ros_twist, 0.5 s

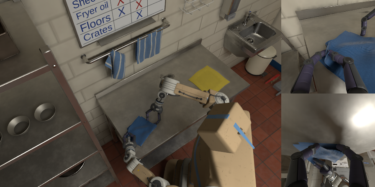R 412 -263 896, 23 53 -82, -91 40 0, 46, tips 0 -31 146, 0 31 147. L 549 -131 899, 29 -85 -44, -95 -33 0, 0, tips 0 6 146, 0 -9 149. Camera 298 440 2299, 14 -55 -83, -98 -20 -3

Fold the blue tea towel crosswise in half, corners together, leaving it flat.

right_twist: {linear: {x: 0.001, y: 0.001, z: 0.013}, angular: {x: 0.02, y: 0.04, z: -0.04}}
right_gripper: {position: 0.054}
right_thumb: {thumb_x: 0.000, thumb_y: 0.000, thumb_z: 0.000}
right_index: {index_x: 0.000, index_y: 0.000, index_z: 0.000}
left_twist: {linear: {x: 0.001, y: 0.000, z: -0.010}, angular: {x: 0.00, y: 0.00, z: 0.00}}
left_gripper: {position: 0.000}
left_thumb: {thumb_x: 0.000, thumb_y: 0.000, thumb_z: 0.000}
left_index: {index_x: 0.000, index_y: 0.000, index_z: 0.000}
